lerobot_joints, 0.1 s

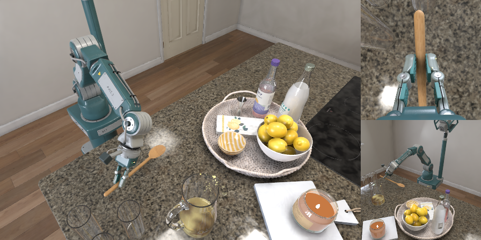R joints 8 32 78 -40 61 -93, 616 -196 130, 14 -59 -80, -98 -22 0, 11. Base. Camera 1030 -324 776, -52 50 -70, 70 71 -1
{"j1.pos": 7.9, "j2.pos": 32.0, "j3.pos": 78.5, "j4.pos": -40.1, "j5.pos": 61.2, "j6.pos": -93.1, "grip.pos": 16, "forward.pos": 0.0, "left.pos": 0.0, "turn_left.pos": 0.0}

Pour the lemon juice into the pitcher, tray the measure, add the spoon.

{"j1.pos": 5.7, "j2.pos": 30.1, "j3.pos": 80.0, "j4.pos": -47.8, "j5.pos": 62.5, "j6.pos": -89.1, "grip.pos": 0, "forward.pos": 0.0, "left.pos": -0.1, "turn_left.pos": 0.0}
